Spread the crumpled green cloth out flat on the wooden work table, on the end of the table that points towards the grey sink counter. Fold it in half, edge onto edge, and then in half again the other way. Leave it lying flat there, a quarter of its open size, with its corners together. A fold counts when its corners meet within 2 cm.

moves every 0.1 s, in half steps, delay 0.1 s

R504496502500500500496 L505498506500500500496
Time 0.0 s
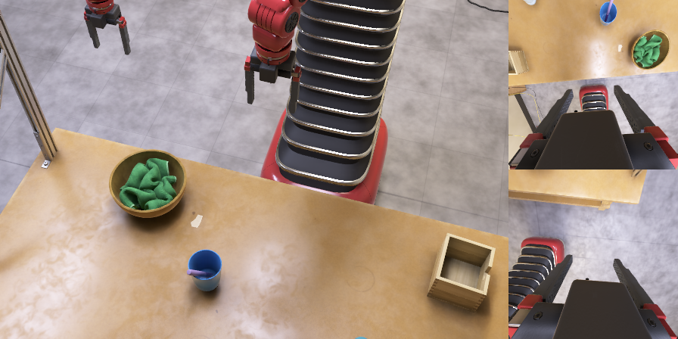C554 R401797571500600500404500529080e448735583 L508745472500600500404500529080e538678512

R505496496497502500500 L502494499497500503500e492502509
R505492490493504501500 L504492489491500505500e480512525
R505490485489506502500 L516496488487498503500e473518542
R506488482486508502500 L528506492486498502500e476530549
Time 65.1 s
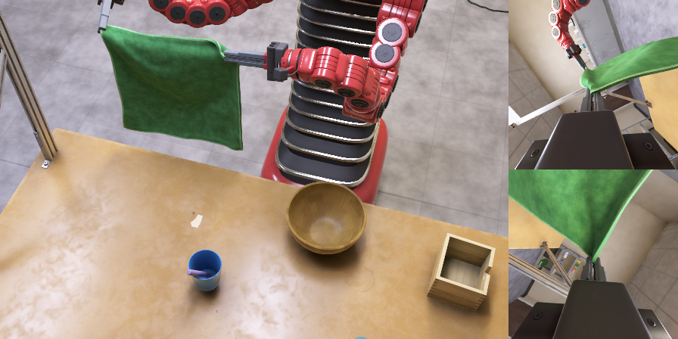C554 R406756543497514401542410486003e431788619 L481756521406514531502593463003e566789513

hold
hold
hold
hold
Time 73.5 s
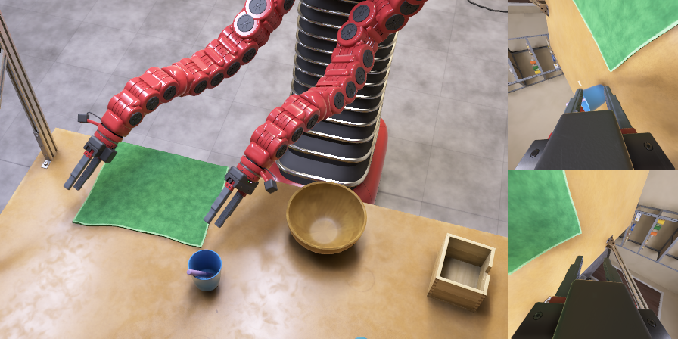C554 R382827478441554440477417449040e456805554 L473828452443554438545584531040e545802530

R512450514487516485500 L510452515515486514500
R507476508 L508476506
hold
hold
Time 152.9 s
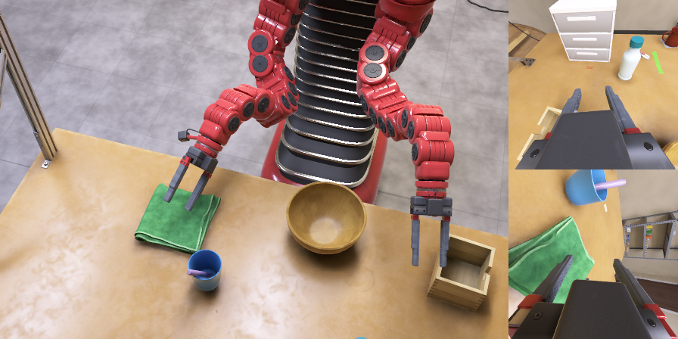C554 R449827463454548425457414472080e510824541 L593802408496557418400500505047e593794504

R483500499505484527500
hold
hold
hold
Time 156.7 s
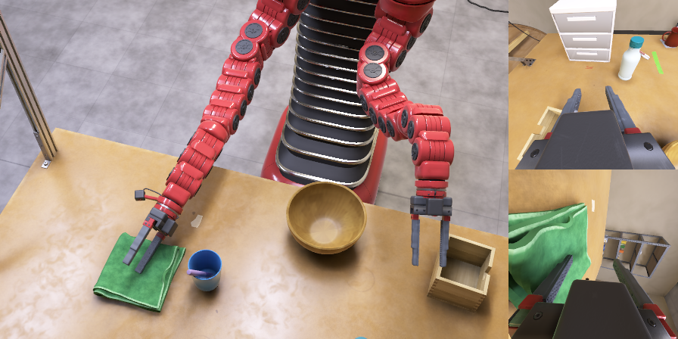C554 R425835423452528417487404476079e476818527 L593802409496557418400500505047e593794504

hold
hold
R500498503
L501498502
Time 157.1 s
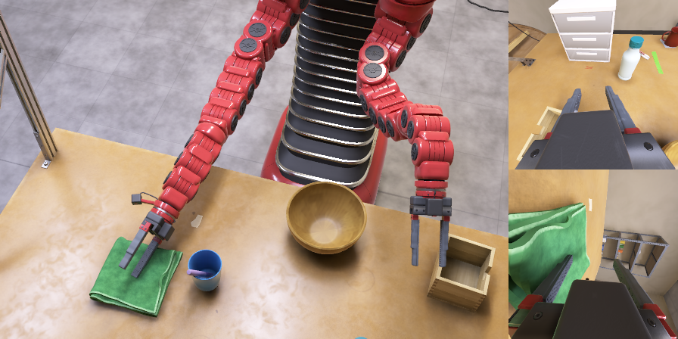C554 R424835421452527417486404477080e475815525 L593802409496557418400500505047e593794504

R502486509
R509466519
R520448536502502496497
R534438552504504486500
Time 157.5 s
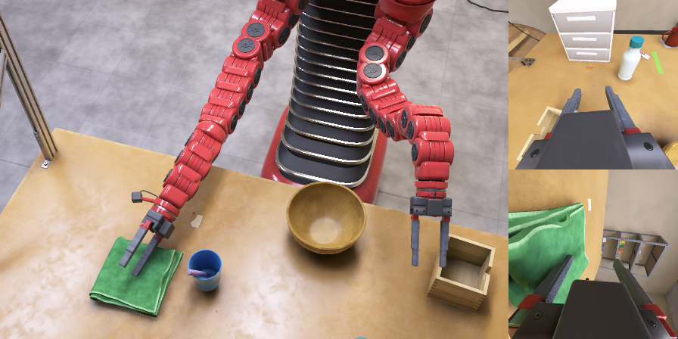C554 R424834423452528417486404476080e475816526 L593802408496557418400500505047e593794504

R550438568508508472491
R566450580512512456500
R580456590514514446494 L501498502
R589466597517516440500
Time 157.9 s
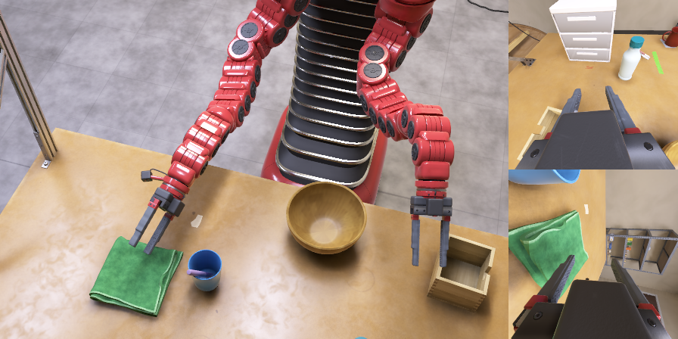C554 R432825433454538420470408474065e479817531 L593802408496557418400500505047e593794504

R595466601519518439494
R599468597519518439500
R608474586520518438496
R615480572522518439500
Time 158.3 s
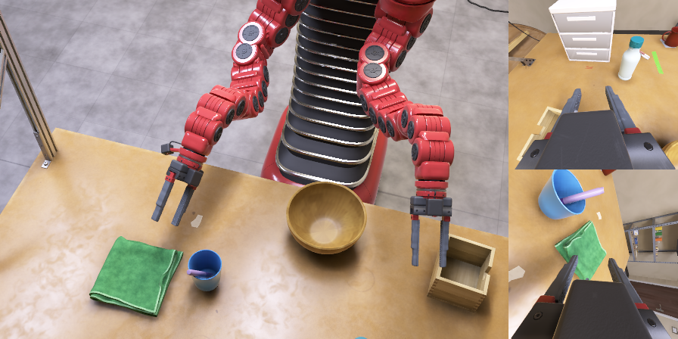C554 R445820447461556426444423471059e489812533 L593802408496557418400500505047e593794504

R627486552522516439500e520424504
R637490533520516443500e515426503 L500498503
R642496518518516445495e505432503
R648504510518514445500e500444497
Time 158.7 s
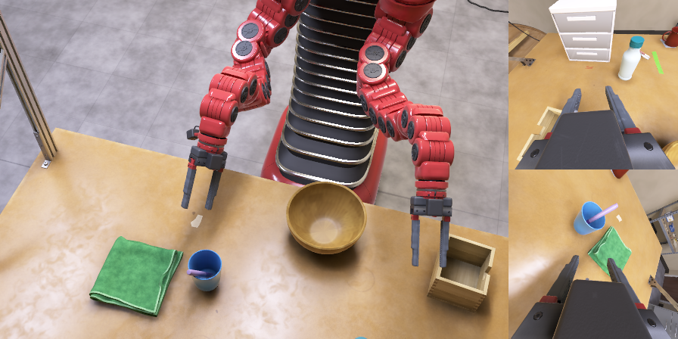C554 R466818456478574436417451472050e495802534 L593802408496557418400500505047e593794504

R649506504518514445500e491448492
R651504504518514445500e488450489
R650506503518514445496e484452490
R652502501515516444500e485454489
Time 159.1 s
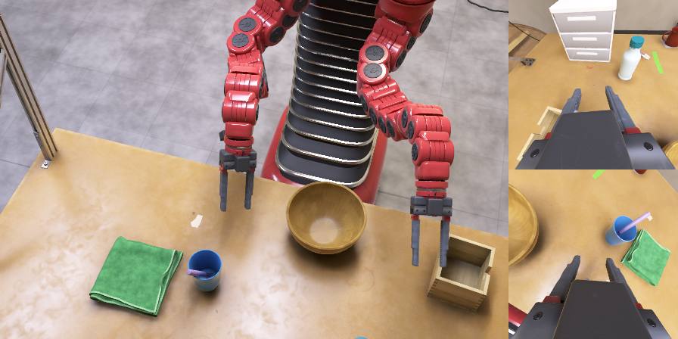C554 R490820456496583444405480476046e496793533 L593802408496557418400500505047e593794504

R652504501517516443500e487456488 L501496502
R652502501516516442500e497470487
R628502501514512451500e501478486
R584498502507508468500e502490493
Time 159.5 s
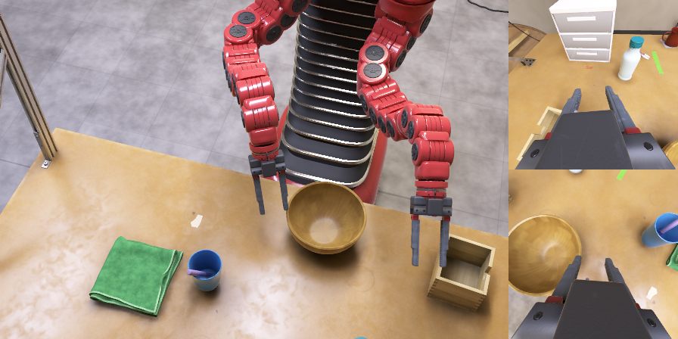C554 R514821455517586451402510484046e494786532 L593802408496557418400500505047e593794504

R539496503504504483497
R513494502499502493497
hold
hold
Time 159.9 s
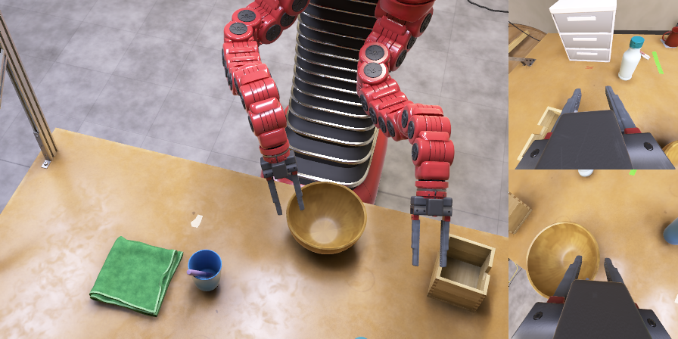C554 R521821455524585453403520487043e495785531 L593802408496557418400500505047e593794504

hold
hold
R500514500506498500500
R500532500511498501500 L500498503
R498548501515496503500
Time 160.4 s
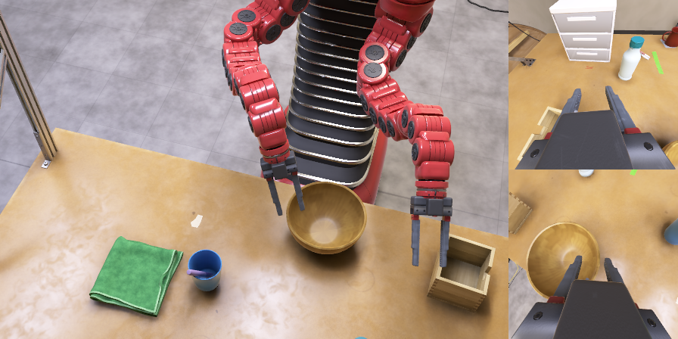C554 R521822455525585454403521486043e495785531 L593802408496557418400500505047e593794504

R498554504515496503500
R501554504515496503500
R498550504515496503500
R500536503
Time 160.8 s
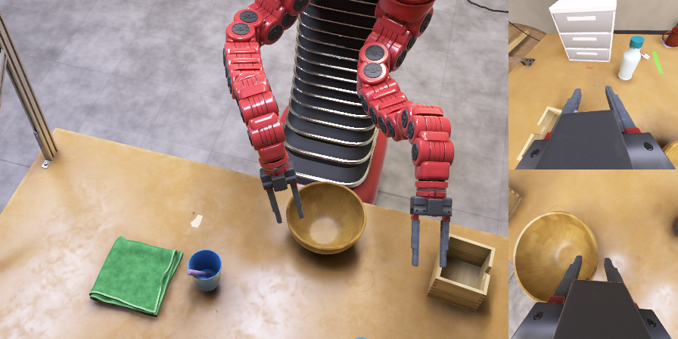C554 R521831455525589462403521486043e495785528 L593802408496557418400500505047e593794504

hold
R500504503
R500500503500500500460
R500500503500500500460
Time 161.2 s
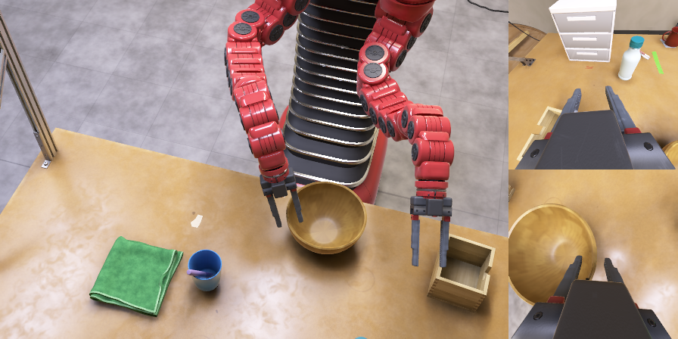C554 R521834455525591466403521486043e495785526 L593802408496557418400500505047e593794504

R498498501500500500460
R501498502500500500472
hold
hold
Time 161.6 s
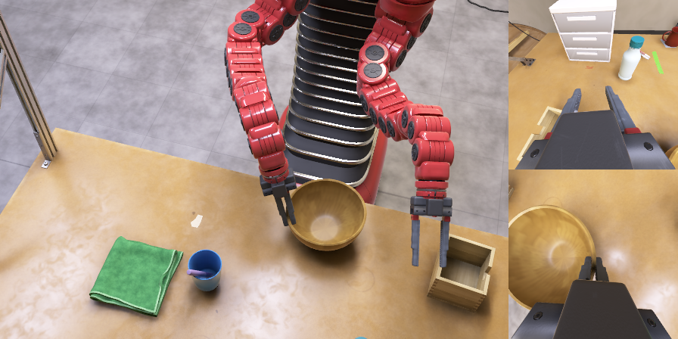C554 R521835455525591466403521486007e495785526 L593803408496557418400500505047e593794504

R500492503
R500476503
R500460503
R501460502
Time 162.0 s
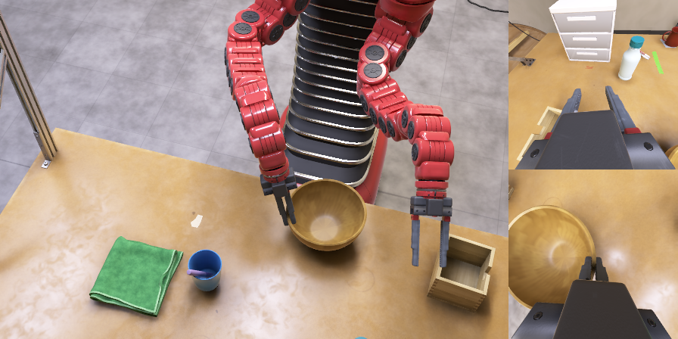C554 R521834455524591466403521486007e495785526 L593802408496557418400500505047e593794504

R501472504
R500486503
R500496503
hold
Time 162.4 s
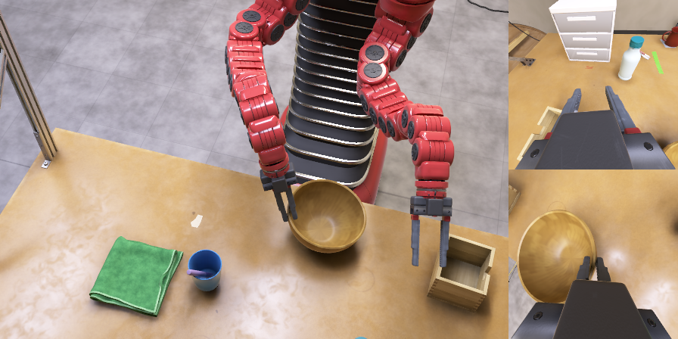C554 R521829455525591466403521486013e495782525 L593802408496557418400500505047e593794504

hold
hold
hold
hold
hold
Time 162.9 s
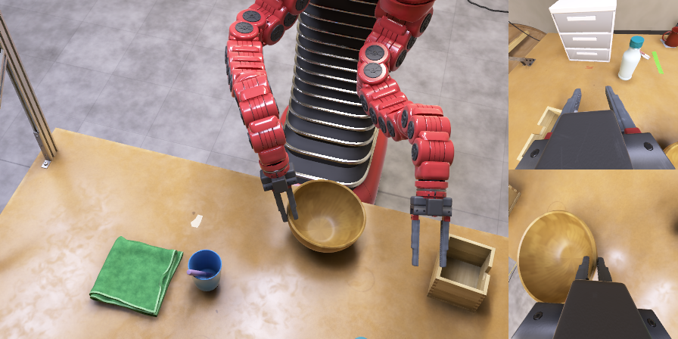C554 R521830455525591466403521486015e495782525 L593802408496557418400500505047e593794504

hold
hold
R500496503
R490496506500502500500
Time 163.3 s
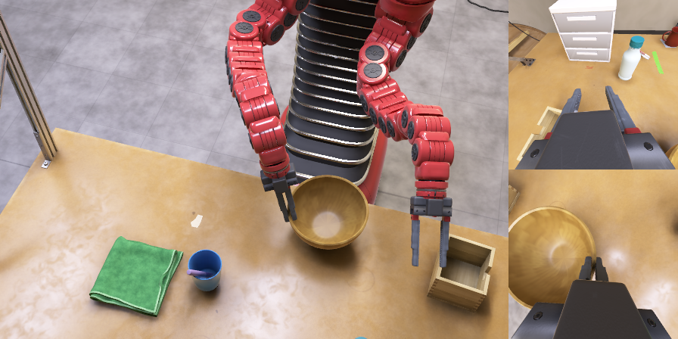C554 R521830455525591466403521486007e495782525 L593802408496557418400500505047e593794504

R453492519500508500500
R412488533499516498500e441508535
R382484546499522498500e418506549 Le496502495
R368484553500524497500e412502554 Le497502497
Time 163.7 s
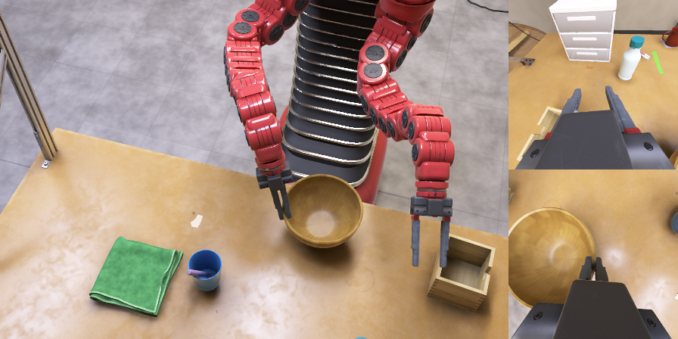C554 R516829457522591465403520489007e492783528 L593803408496557418400500505047e593794504

R365482555500524497500e412494557 Le497500497
R364484554502524499500e415496555 Le497500497
R364484554502526499500e418498552
R364484554502526499500e426506546
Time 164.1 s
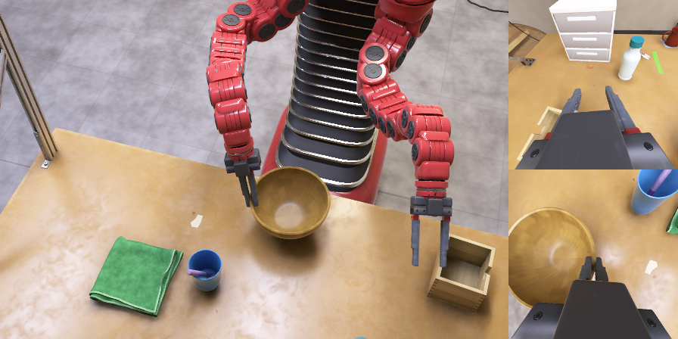C554 R495827465517591462402520502007e479783537 L593802408496557418400500505047e593794504

R366484552500526497500e427504547
R363486552499526498500e424494552 Le497502497
R363488552499526498500e424490555
R364492554500526500500e428496551 Le497500500
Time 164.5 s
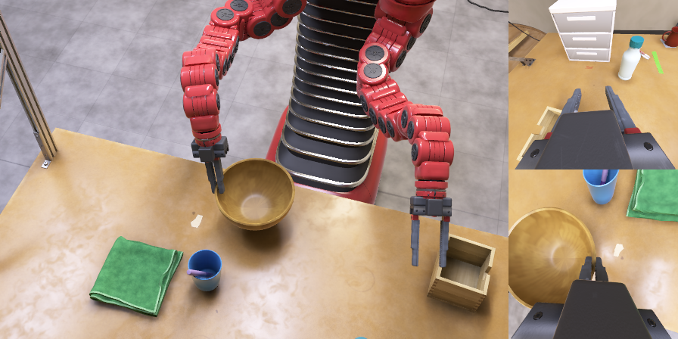C554 R473825473512591460403520516007e468783546 L592802408496557418400500505047e593794504

R367496554499528498500e434504546 Le496500498
R367502554500528497500e436508542 Le496500498
R364504554500530497500e434496549 Le497500497
R364504554499530498500e435486550 Le497500497
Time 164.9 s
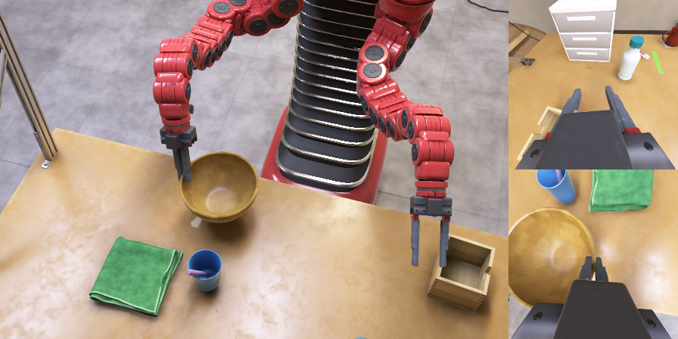C554 R452825482506591458407520530007e457783554 L593802408496557418400500505047e593794504

R367504554500530500500e440484549 Le497500497
R371502553499530498500e444490543 Le497498497
R380506551499528498500e449496533 Le499500498
R395510543499526498500
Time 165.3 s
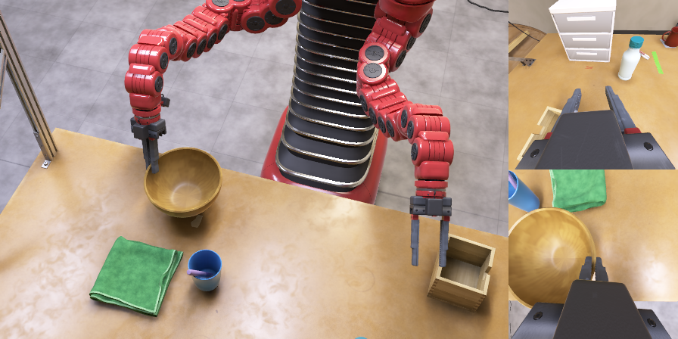C554 R430826490499591458413520545007e447781562 L593802409496557418400500505047e593794504

R418516531e465514514
R440520522
R462524514
R474526509498502501511
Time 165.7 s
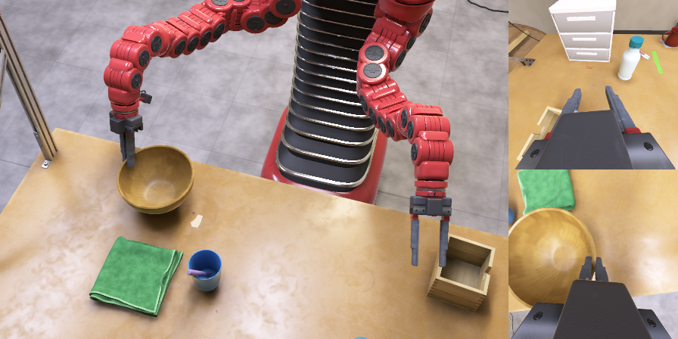C554 R415829496495591459419520554007e441782566 L592802409496557418400500505047e593794504

R487518506
R495508504
hold
R503500500500500500518
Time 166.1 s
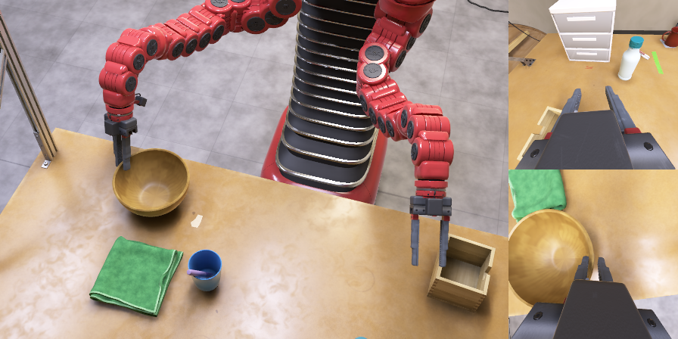C554 R411833497494591458419520555018e440785567 L593802409496557418400500505047e593794504

hold
hold
hold
R501490504500500500503
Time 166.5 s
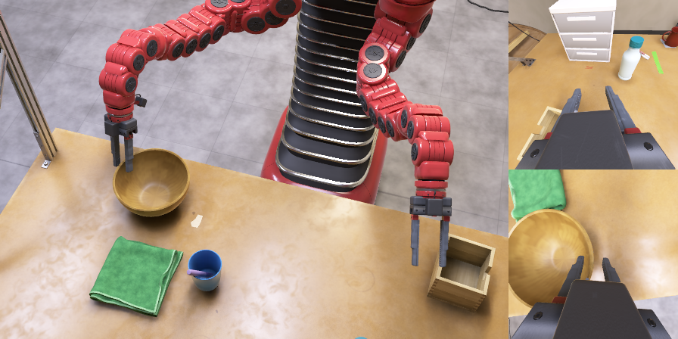C554 R411833497494591458419520555036e440785566 L593802409496557418400500505047e593794504

R503464513
R504434520498500501503
R504412523498500507500
R502402514495500515503
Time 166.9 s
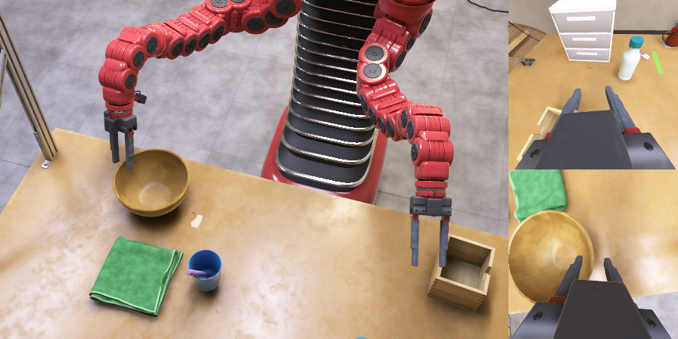C554 R412831498494591458419520555042e440783567 L592802408496557418400500505047e593794503

R500400503494502526500
R497398490490502535503e535456501
R497398481488504542500
R497402481488504542500
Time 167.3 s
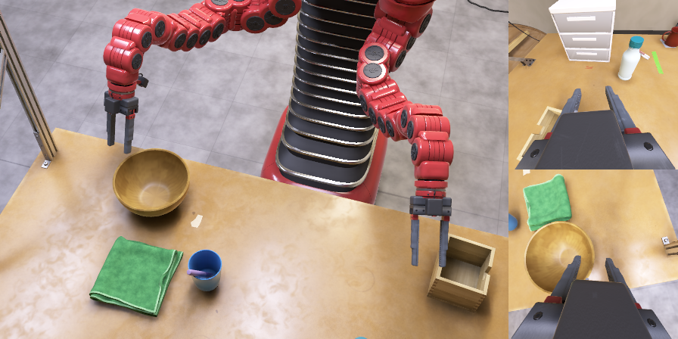C554 R412814499484588455417512555048e443778568 L592802409496557418400500505047e593794504

R500428484491502529500e533486493
hold
hold
R500494500
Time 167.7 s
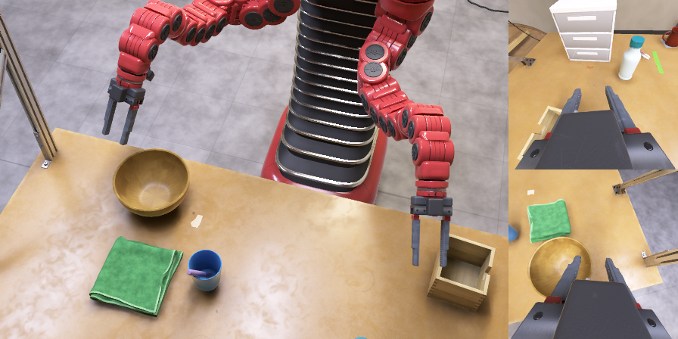C554 R411802496467581451417500556048e448774568 L593803409496557418400500504047e593794504

L503496503
R503496503
hold
hold
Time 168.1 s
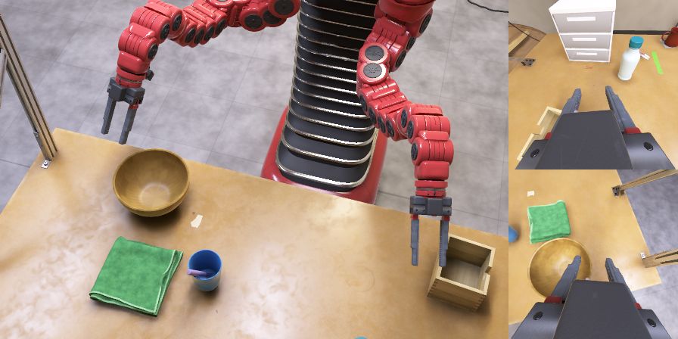C554 R411802496467581451417500556048e448773568 L592802409496557418400500505047e593794503

L501498502
hold
hold
hold
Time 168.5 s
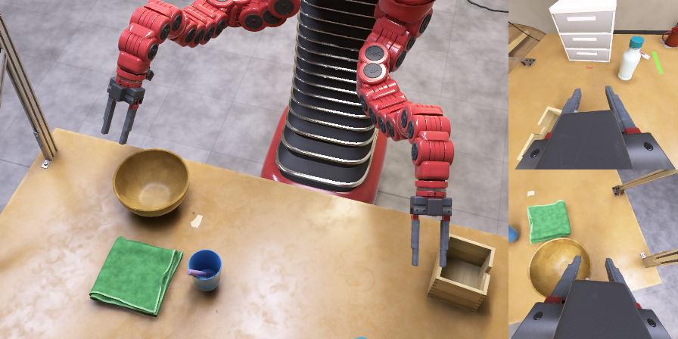C554 R411802496467581451417500556048e448774568 L593802408496557418400500505047e593794503

hold
hold
hold
hold
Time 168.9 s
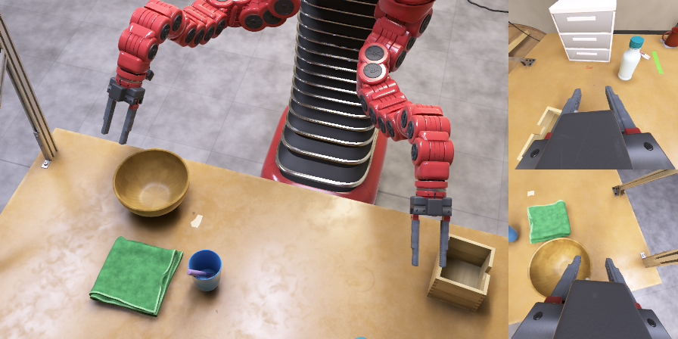C554 R411802496467581451417500556048e448774568 L593802408496557418400500505047e593794503

done
